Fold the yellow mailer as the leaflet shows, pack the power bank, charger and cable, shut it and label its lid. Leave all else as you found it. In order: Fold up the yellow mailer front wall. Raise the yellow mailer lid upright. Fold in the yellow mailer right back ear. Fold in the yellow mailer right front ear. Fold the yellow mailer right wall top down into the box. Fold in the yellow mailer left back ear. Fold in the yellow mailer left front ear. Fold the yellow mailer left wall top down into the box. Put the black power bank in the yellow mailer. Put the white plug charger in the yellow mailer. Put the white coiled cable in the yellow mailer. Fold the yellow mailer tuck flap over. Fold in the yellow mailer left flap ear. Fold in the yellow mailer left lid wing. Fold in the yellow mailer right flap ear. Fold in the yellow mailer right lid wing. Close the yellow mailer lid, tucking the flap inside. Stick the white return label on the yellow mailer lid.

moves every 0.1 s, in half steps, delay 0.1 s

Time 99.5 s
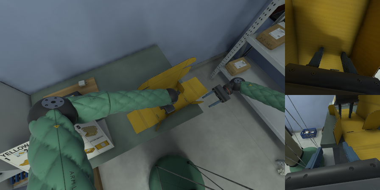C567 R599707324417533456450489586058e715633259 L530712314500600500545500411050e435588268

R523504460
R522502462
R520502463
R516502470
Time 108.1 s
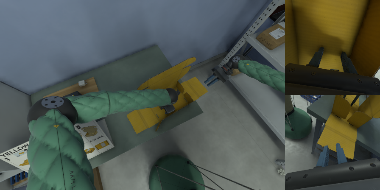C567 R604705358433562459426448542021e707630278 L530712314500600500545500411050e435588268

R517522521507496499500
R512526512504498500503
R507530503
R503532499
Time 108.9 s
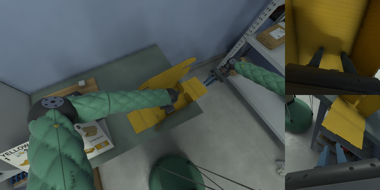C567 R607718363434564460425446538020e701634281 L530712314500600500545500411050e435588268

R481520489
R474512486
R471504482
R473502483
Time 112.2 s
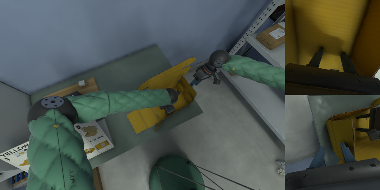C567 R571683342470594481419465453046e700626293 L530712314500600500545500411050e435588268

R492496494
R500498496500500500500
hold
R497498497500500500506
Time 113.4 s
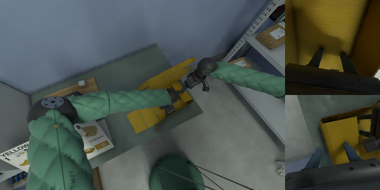C567 R562689337480597488416477451062e690632295 L530712314500600500545500411050e435588268

R491526491503500493500
R494520495503500493505e476518500
R497510497
hold
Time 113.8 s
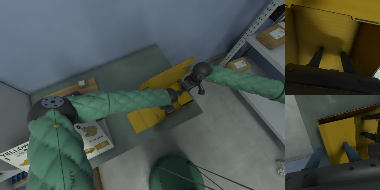C567 R560694336485598490415482451062e687635295 L530712314500600500545500411050e435588268

R499500497501498498497
hold
R499498497
hold
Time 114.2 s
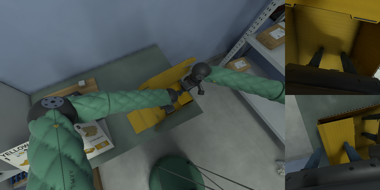C567 R560695336486599490415483450065e686635295 L530712314500600500545500411050e435588268

hold
hold
R497506497503500497495
R495516496505500494491
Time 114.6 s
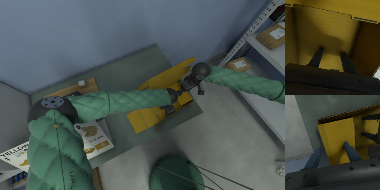C567 R560695336486599490415483450059e686635295 L530712314500600500545500411050e435588268

R495520496507500490500
R499520497506500487497
R503522499506500487500
R504526500505500489494
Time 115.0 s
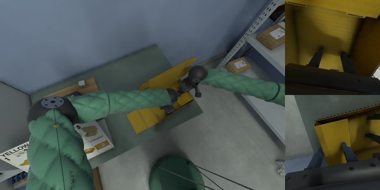C567 R560699336493600494414491450053e683637296 L530712314500600500545500411050e435588268

R504526500506500492500
R503526499506500492492
R504524500505500494500
R501530498502500496491
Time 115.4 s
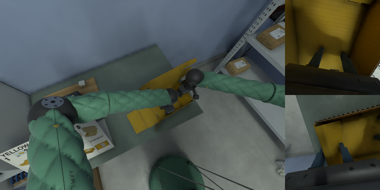C567 R561704336500600499414499449040e681638296 L530712314500600500545500411050e435588268

R502528501
R501524498500500500491e488514492
R504524500 L499510497
R504526500500502500490
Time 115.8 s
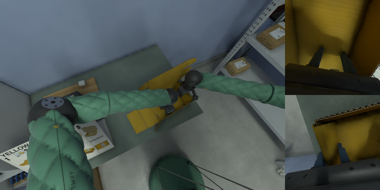C567 R562707337501600500414501449030e680639296 L530712314500600500545500411050e435588268

R506528501500502500490
R507530503500500500490
R506530501500500500490
R503526499501502498490
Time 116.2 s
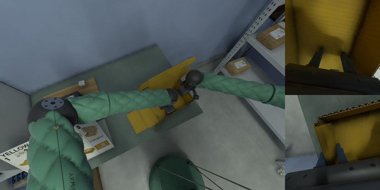C567 R563708338500600499414500449021e681638296 L530712314500600500545500411050e436589268

R502514496
R499504493500500500500
hold
hold
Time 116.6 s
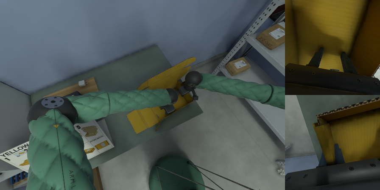C567 R564711339502600499414501449013e681639295 L530712314500600500545500411050e435588268

hold
R498500495499500502515
hold
hold
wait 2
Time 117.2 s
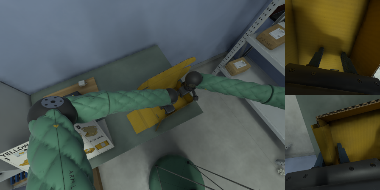C567 R564711338501600499414500449028e681639295 L530712314500600500545500411050e435588268

hold
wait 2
R499496497501500498488
hold
hold
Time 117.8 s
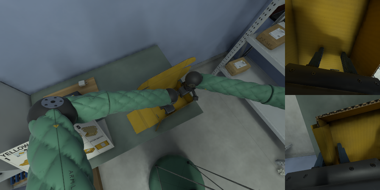C567 R564711338501600499414501449027e681639295 L530712314500600500545500411050e435588268

hold
R499498497500500500494 L499504497500500500503
L499492497500500500503
L498474499500500500492
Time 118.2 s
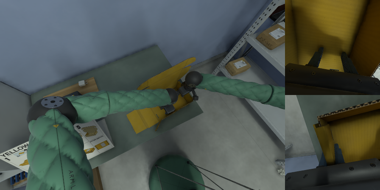C567 R564711338502600499414501449013e681639295 L530712314500600500545500411053e435588268

L497452497
R500498496500500500497 L495440496500500500485e488464503
L491434496
L486434496500500500492
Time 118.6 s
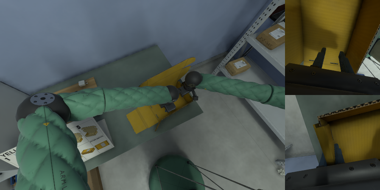C567 R564711338501600499414501449013e681639295 L529702314500600500545500411038e432583268

R501496498 L483438494e478462496
L480438495500500500493
L478442494
L482450492500500500497
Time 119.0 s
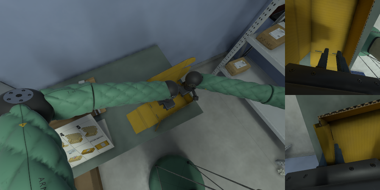C567 R564711338501600499414500449013e682639295 L526689313500600500545500411023e427574267

L485462491
L488478492
L495488497
hold
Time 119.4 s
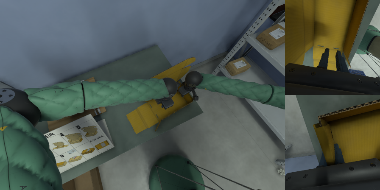C567 R564711338501600499414500449013e682639295 L523683312500600500545500411020e423569264

hold
hold
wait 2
L498498495
hold
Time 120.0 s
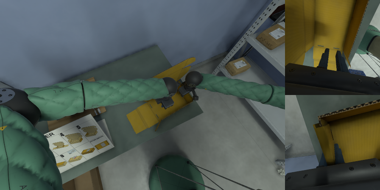C567 R564711338501600499414500449013e682639295 L523682313500600500545500411020e423568264

hold
hold
B499498501
B496491507
B492482515
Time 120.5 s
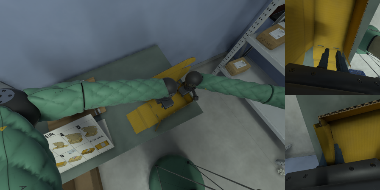C567 R564711338501600499414500449013e682639295 L523683312500600500545500411020e423568264

B489473522
L505496498 B485464528
B482457534
R503498499500500500500 B481453538
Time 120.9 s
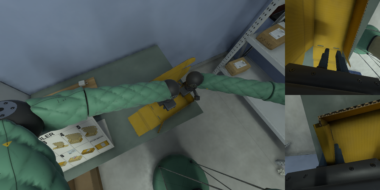C567 R565711338501600499417501444013e687639302 L526682310500600500551500414020e430568256

B480450540
B480450540
B481452538
B482456534
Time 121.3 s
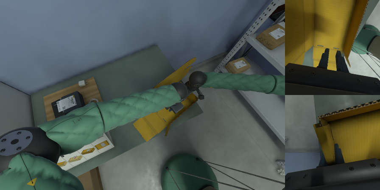C567 R569711338501600499424500435013e693639317 L534682306500600500560500420020e443569241

B484462530
B488471523
B491480516
B496490508
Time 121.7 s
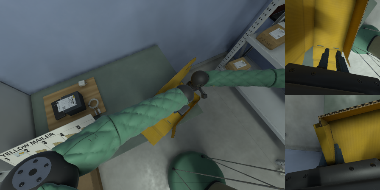C567 R572711339501600499430500429013e697639328 L539682303500600500567500426020e455569230

hold
hold
hold
hold
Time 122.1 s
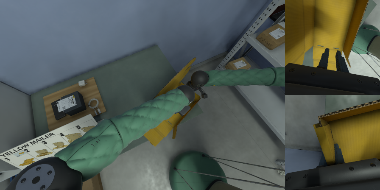C567 R572711339501600499431500428013e697639330 L539683303500600500568500427020e457569228

hold
hold
hold
hold
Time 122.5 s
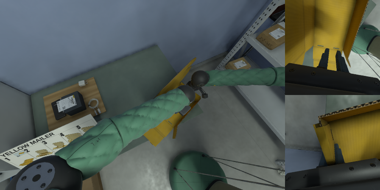C567 R572711339501600499431500428013e698639330 L540682303500600500568500427020e457568229

R500496497500500500513 L497498495500494497500
R500494497500500500517 L495498490500488494500
R500486497 L493498486499480492500
R498474496 L493500483501474490500
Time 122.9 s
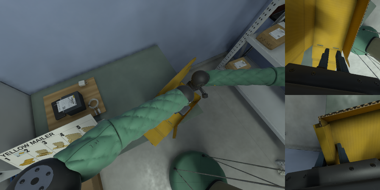C567 R572711339501600499431500428030e698639330 L539683302502600500571499430020e456569227

R500466497 L493500483501472487500
R498462499 L492500482502468486500
R500452497 L490500484502468486500
R500442497501500498505e492492512 L489502482499468486500e483520459
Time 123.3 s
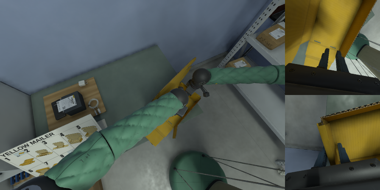C567 R572705339501600499431500428030e698637332 L538683300511599501584492446020e452574218

R500434497 L490500484499468486500
R500436494500502500508 L492498485502468486500
R489452482 L490500481502468486500
R475474468500500500506 L490500481499468486500
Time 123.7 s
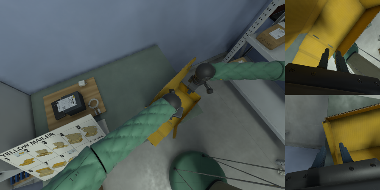C567 R572692339501600500431501428038e699634335 L536683297520598505593483467020e448578208

R468488461e456524493 L489500482499468486500
R469492462500500500506 L489500485502468486500
R469496460 L489500485502468486500e490518457
R469502462500500500509 L490498484499468486500
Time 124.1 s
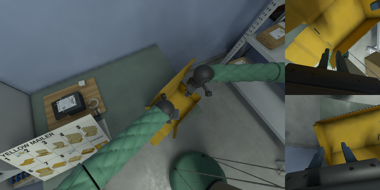C567 R566689332501600500431500428050e693637334 L533684293528595511596473490020e445582197

R477526472 L492498485499468486500
R488550487500500500507 L492498485502468486500
R497562492e484522478 L491500486502468486500
R495558493500500500504 L489500485501470487500
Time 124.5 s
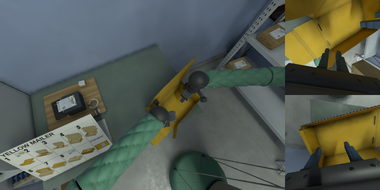C567 R561695326501600499431500428066e688641332 L531684290534592519592463513020e443586186

R497546495 L488500487501470487500
R500534494 L489500488500468484500
R501532496 L489500488500468484500
R500534497 L489500485501468487500e500516460
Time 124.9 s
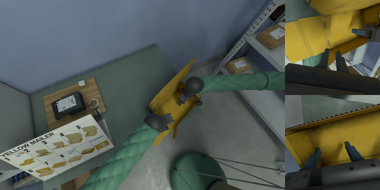C567 R560705325501600499431500428070e687644329 L529684288539588527582454534020e443590176

R500532500 L488500487501468487500
R500524500 L486500488501468487500
R500516500 L487500491499468486500
R502512501e489510491 L484500494498470485500
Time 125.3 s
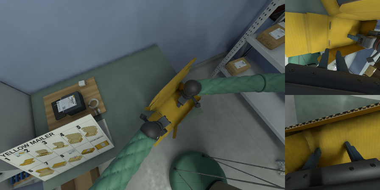C567 R560712325501600499431500428070e687646327 L526685286539584537567446551020e443593165

R503514500 L484502497493472486500
R503516500 L482504500489472485500
R503518500 L482506503485472484500
L480504504485474484500e500500503
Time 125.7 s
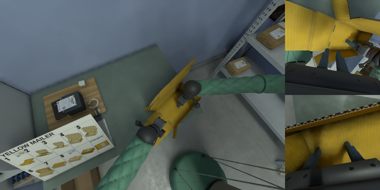C567 R560713325501600500431500428070e686646326 L522686285540582541548443567020e444596159

L480502504485474484500
L479500506485474484500
L480502504485474484500
L480502504485472484500
